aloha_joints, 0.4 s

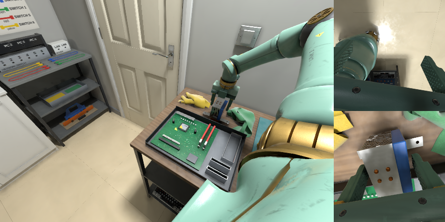R joints -19 111 -20 84 -73 56 44, 338 -628 98, 0 0 -100, -97 -24 0, 69. L joints 53 127 -63 127 127 -80 -64, 221 520 218, 1 0 -100, 100 0 1, 110. Torso joints 345. Base. Head -43 43. Camera 124 -57 567, 53 -50 -68, -68 -73 0
[0.924, 2.213, -1.101, 2.217, 2.215, -1.390, -1.110, 1.00, -0.339, 1.940, -0.357, 1.463, -1.271, 0.985, 0.760, 0.63, 0.345, 0.000, 0.000, 0.000, -0.752, 0.749]

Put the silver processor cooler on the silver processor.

[0.923, 2.212, -1.100, 2.217, 2.215, -1.390, -1.109, 1.00, -0.346, 1.939, -0.350, 1.460, -1.272, 0.987, 0.760, 0.42, 0.345, 0.000, 0.000, 0.000, -0.751, 0.749]
